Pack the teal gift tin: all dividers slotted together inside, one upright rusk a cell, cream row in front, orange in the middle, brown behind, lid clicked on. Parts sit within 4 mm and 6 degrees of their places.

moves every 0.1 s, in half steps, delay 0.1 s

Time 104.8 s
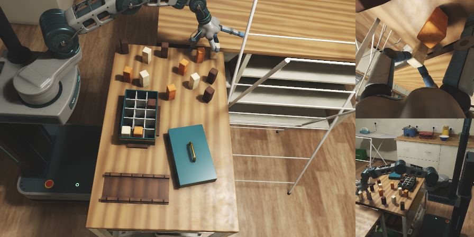C559 R568731488550587499503500600030t500475657i626500636m500524657r374500636e470661465

R472406474e462444487
R457412461500506500500
R444426452500514500500
R436446446500524500500
R433464442499534502500
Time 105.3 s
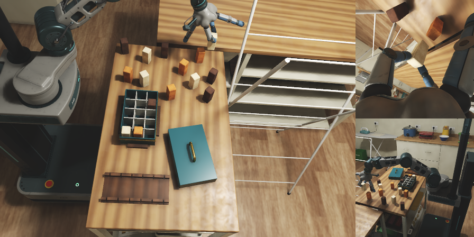C559 R558710479551586496509499600030t500475657i626500636m500524657r374500636e459646462

R432478441499538502500
R432486441499540502500
R429492438499542502500
R429498438499540502500e456484500
R430502439499540502500e458488499
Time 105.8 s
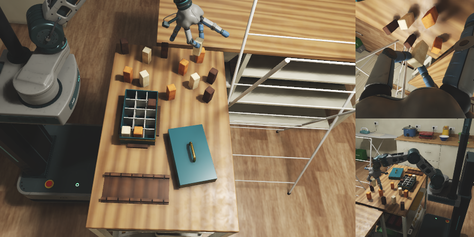C559 R540705463546586480542499591030t500475657i626500636m500524657r374500636e444636461

R429502438499540502500e462488497
R430500437499540502500
R430500437499540502500
R431500438499540502500
R430500439499540502500
